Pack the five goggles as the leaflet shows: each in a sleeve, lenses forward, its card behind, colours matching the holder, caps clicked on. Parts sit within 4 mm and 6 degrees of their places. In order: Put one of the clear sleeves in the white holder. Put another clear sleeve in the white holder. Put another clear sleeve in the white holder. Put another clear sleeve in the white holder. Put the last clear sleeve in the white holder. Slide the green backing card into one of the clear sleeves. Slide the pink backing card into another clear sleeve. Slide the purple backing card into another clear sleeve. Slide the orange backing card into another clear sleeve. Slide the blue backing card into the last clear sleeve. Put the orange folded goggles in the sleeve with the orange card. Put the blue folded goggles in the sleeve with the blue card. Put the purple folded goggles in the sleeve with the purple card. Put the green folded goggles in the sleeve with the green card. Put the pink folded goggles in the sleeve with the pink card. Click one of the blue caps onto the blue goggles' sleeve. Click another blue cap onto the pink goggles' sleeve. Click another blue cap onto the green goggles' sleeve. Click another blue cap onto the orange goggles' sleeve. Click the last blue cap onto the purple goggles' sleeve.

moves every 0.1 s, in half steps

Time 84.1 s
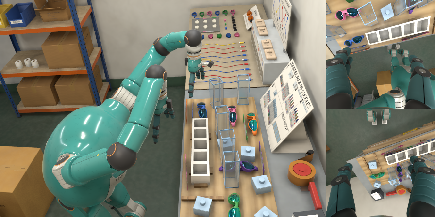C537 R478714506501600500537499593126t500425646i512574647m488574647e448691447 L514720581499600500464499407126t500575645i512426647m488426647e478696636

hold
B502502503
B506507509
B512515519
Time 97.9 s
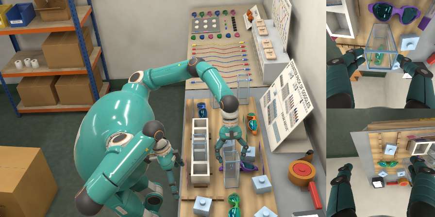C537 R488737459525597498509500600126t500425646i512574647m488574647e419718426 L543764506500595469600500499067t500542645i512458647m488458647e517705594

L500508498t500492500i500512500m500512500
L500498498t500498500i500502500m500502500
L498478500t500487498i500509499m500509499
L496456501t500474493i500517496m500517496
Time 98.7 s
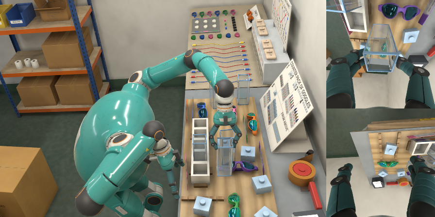C537 R488737459525597498509500600126t500425646i512574647m488574647e419718426 L535745510495594466600503495053t500535645i512464646m488465646e514696599

L416460536494506510500
L415480539494506508500
L425498532496506507500
L440510526497504505500
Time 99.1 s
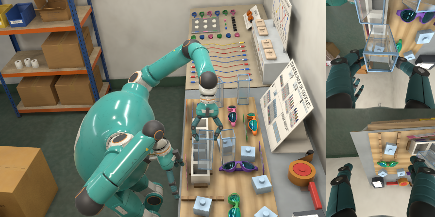C537 R488737459526597498509500600126t500425646i512574647m488574647e419718426 L518742517489592462599508491053t500535645i512464646m488465646e513691612

L462520515
L481522507499500502500t500468490i500526494
L494516501
hold
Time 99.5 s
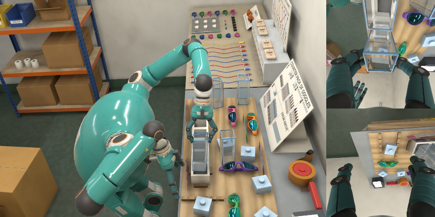C537 R488737459525597498509500600126t500425646i512574647m488574647e419718426 L514745519488591461599509491053t500535645i512464646m488465646e514691615

hold
hold
L502512500
L502522500
L502520500
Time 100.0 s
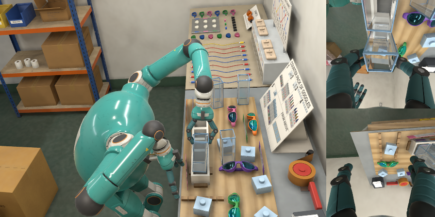C537 R488737459525597498509500600126t500425646i512574647m488574647e419718426 L514748518488591461599509491053t500535645i512464646m488465646e514692615

L502512501
L505506505
L505502505502500500500
L498502499505500495500
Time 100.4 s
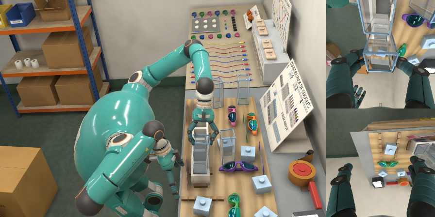C537 R488737459525597498509500600126t500425646i512574647m488574647e419718426 L515749519488592462599509491053t500535645i512464646m488465646e515693615

L487504489509500488500
L479506482511500485500
L482510484511500487500
L490522492506500492500e488488476
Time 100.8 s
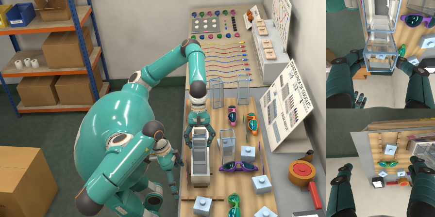C537 R488737459525597498509500600126t500425646i512574647m488574647e419718426 L512751516497595469600501491053t500535645i512464646m488465646e511688609

L497536497e500502492
L500544500e507510494
L500546500
L500538498
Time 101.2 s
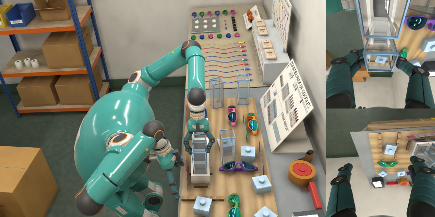C537 R488737459525597498509500600126t500425646i512574647m488574647e419718426 L511760516498595470600500491053t500535645i512464646m488465646e512690607

L500528500
L498514500
hold
L500500500
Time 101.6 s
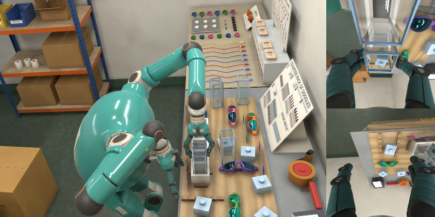C537 R488737459525597498509500600126t500425646i512574647m488574647e419718426 L511764516498595469600500491054t500535645i512464646m488464646e513691606

hold
Lt500476493i500520496m500520496
Lt500492498i500507499m500507499
Lt500501500i500499500m500499500
Lt500502500i500498500m500498500
Lt500502500i500497500m500497500
Lt500503500i500496500m500496500
Lt500511500i500491500m500491500
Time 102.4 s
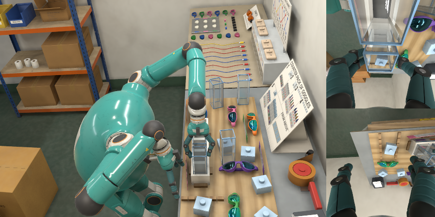C537 R488737459525597498509500600126t500425646i512574647m488574647e419718426 L511764516498595469600500491061t500539645i512461646m488461646e513691606

L500498500t500509500i500493500
Lm500495500
Lt500502500
hold
hold
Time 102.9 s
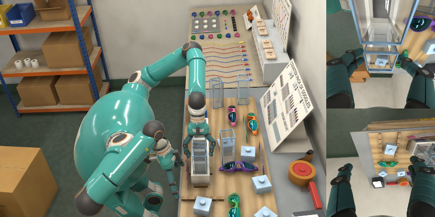C537 R488737459525597498509500600126t500425646i512574647m488574647e419718426 L511763516498595469600500491076t500548645i512454646m488454646e513691606

L500496500
L500476500
L502452501t500501500i500498500m500498500
L515428511508496500500
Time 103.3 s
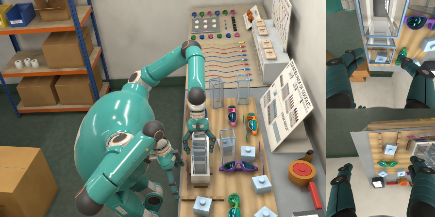C537 R488737459525597498509500600126t500425646i512574647m488574647e419718426 L512756516498595470600500492077t500548645i512454646m488453646e512689607

L532420523515494501500t500502500i500497500m500497500
L559436542521492501500
L582466559525490500500
L591496565527490500500
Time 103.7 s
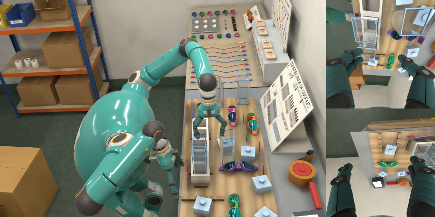C537 R488737459525597498509500600126t500425646i512574647m488574647e419718426 L526745527499599485600501498081t500549645i512452646m488451646e510687608

L589516563524490498500
L576526554520492499500
L562524545516494498500
L545520533510496498500
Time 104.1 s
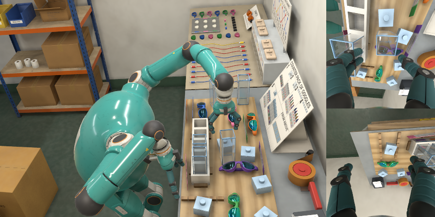C537 R488737459525597498509500600126t500425646i512574647m488574647e419718426 L541750538499600499600501503081t500549645i512451646m488451646e513691608

L530514522506498499500
L515508511
L505504503
hold
hold
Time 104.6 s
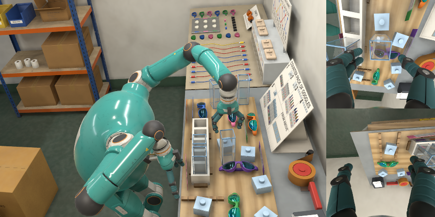C537 R488737459525597498509500600126t500425646i512574647m488574647e419718426 L544751540500600500600500504081t500549645i512451646m488451646e514692608

hold
L498526500
L498552500
L500554502
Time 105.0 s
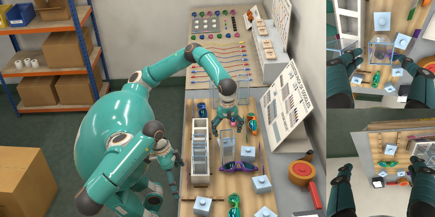C537 R488737459525597498509500600126t500425646i512574647m488574647e419718426 L544758540500600501600500504081t500549645i512451646m488451646e515694609

L500542502t500494500i500505500m500505500e505508503
L500528500t500487500i500512500m500512500
L500518498i500512500m500512500
Lt500490500i500512500m500512500
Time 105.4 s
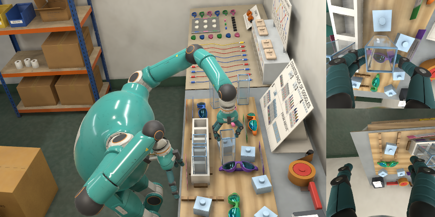C537 R488737459525597498509500600126t500425646i512574647m488574647e419718426 L544764540500600501600500504059t500538645i512462646m488462646e516696609

L500498500t500497500i500503500m500503500
L500474500500502500500t500486498i500510499m500510499
L500448500500508500500t500473493i500519496m500519496
L499430504498538500500t500467489i500525494m500525494
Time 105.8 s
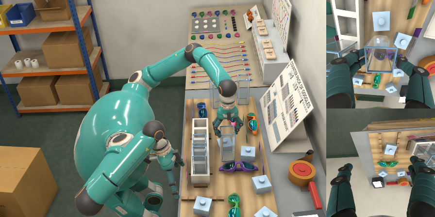C537 R488737459525597498509500600126t500425646i512574647m488574647e419718426 L544757541500600500600500498054t500535645i512464647m488464647e515694609

L498426509498570500500
L498432511499590502500t500468489i500528493m500528493
L499442513497596503500
L498448519496600501500
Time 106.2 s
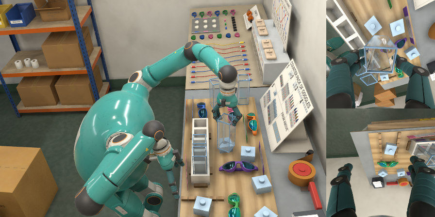C537 R488737459525597498509500600126t500425646i512574647m488574647e419718426 L544742543498600498577500436053t500534645i512464647m488464647e515693611

L496452528496600501500
L492464537496602501500e500500535
L492476545494600499500
L489488550494600499500
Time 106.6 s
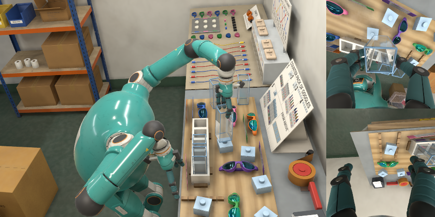C537 R488737459526597498509500600126t500425646i512574647m488574647e419718426 L542735551496600496512496401053t500534645i512464647m488464647e515694619

L486500553494602499500
L476506545494600499500i500527493m500526493
L464506537493600497500
L454506521491600498500e501514539
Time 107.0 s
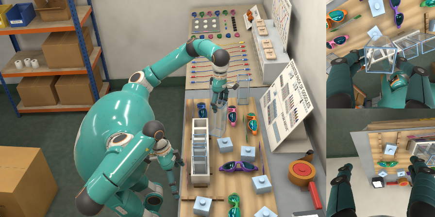C537 R488737459526597498509500600126t500425646i512574647m488574647e419718426 L536736561494600494441492420053t500534645i512464646m488464647e517699631

L448508506491600498500
L447508494491600498500
L448510488491598498500
L447516486491586498500
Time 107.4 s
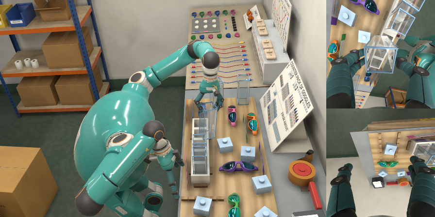C537 R488737459525597498509500600126t500425646i512574647m488574647e419718426 L524738559491599492402490481053t500534645i512464646m488464647e519703634

L449524485491572498500
L465530490494544499500
L482530494498518499500e504512501
L495518497e501504504
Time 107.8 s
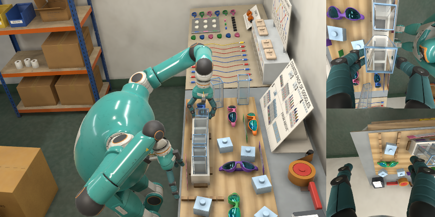C537 R488737459525597498509500600126t500425646i512574647m488574647e419718426 L517745557490599492401491510053t500534645i512464646m488464647e521707633

L500506500e500500500
L500498500500500502500e499498504
hold
L500500500
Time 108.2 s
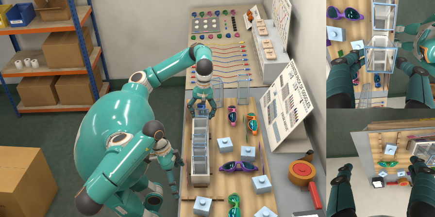C537 R488737459525597498509500600126t500425646i512574647m488574647e419717426 L517745557490599492401490510053t500534645i512464646m488464646e521707633

L500502500
hold
L496500499498500500500
L493502497498498500500
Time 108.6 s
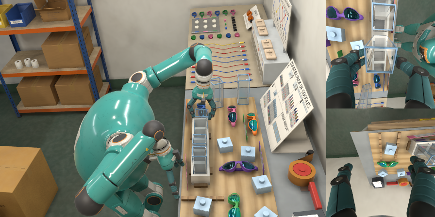C537 R488737459525597498509500600126t500425646i512574647m488574647e419717426 L517745557489599491401490509053t500534645i512464646m488464647e521707634

L496512499
L498520500
L500520500
L502512500
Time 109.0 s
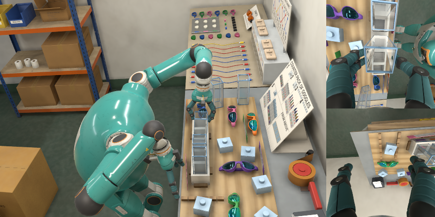C537 R488737459525597498509500600126t500425646i512574647m488574647e419717426 L516749557490599491401490509053t500534645i512464646m488464646e521709634

L505506503
L506502507500500498500
L498502499504500493500
L487504489509500488500
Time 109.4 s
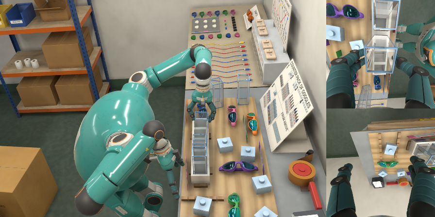C537 R488737460525597498509500600126t500425646i512574647m488574647e419717426 L516749557493600493401494509053t500534645i512464647m488464647e521709634

L479506482511500487500
L482508484509500488500
L489522490506500492500
L495536497
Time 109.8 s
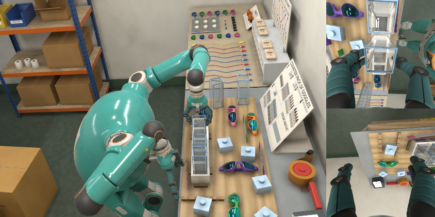C537 R488737459525597498509500600126t500425646i512574647m488574647e419717426 L513753554500600499400500508053t500534645i512464646m488464647e521707628

L500546500
L500546500
L500538498
L500526500
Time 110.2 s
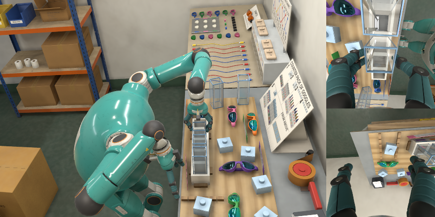C537 R488737459525597498509500600126t500425646i512574647m488574647e419717426 L513762554500600499400500508053t500534645i512464646m488464647e523712628

L500514500
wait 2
Lt500484497i500514498m500514498
Lt500499500i500501500m500501500
L500500500t500501500i500499500m500499500
Lt500502500i500497500m500497500
Lt500503500i500497500m500497500
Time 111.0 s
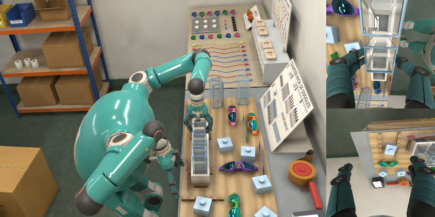C537 R488737459525597498509500600126t500425646i512574647m488574647e419717426 L513763554500600499400500508059t500537645i512461647m488461647e524713628

Lt500509500i500493500m500493500
Lt500510500i500492500m500492500
Li500494500m500494500
hold
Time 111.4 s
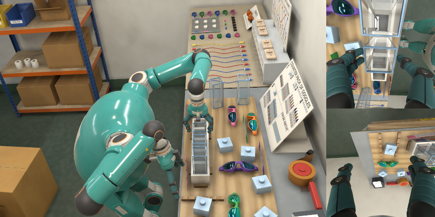C537 R488737459525597498509500600126t500425646i512574647m488574647e419717426 L513763554500600499400500508076t500547645i512454647m488454647e524713628

hold
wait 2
L500486502
L501464504e491476504
L507446523500492500500t500502500i500499500m500499500e485468524
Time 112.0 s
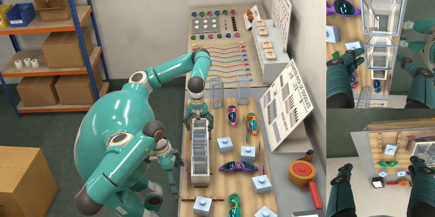C537 R488737459525597498509500600126t500425646i512574647m488574647e419717426 L514760555500600499400500508077t500547645i512454647m488454647e523710628

L517438556500480500500e478468554
L526448586500462500500t500502500i500498500m500497500
L532464603500442500500i500498500m500498500
R500502500500500500500 L536484611500430502500
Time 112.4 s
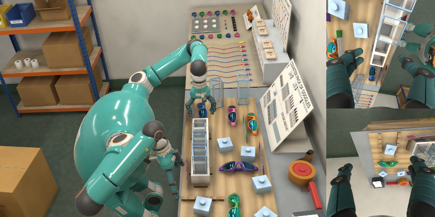C537 R488737459526597498509500600126t500425646i512574647m488574647e419718426 L519749571500600499402500480080t500549645i512452647m488452647e517706645

L536494611500426502500
L536500611500424500500e446504595
L536504609502426500500e442502585
R500498500 L534506611502428500500e440506578
